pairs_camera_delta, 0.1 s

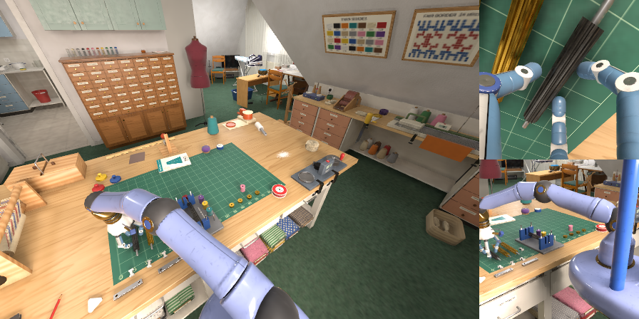R -469 340 772, 9 77 64, -85 40 -35, 45, tips 0 -30 147, 27 15 146, -27 15 146. Camera 750, 0 -80 -60

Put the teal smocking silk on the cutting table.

position x=+0 y=-5 z=-3 grip=-1 thumb thumb_x=+0 thumb_y=-1 thumb_z=+0 index index_x=+0 index_y=+0 index_z=+0 middle middle_x=+1 middle_y=+0 middle_z=+0
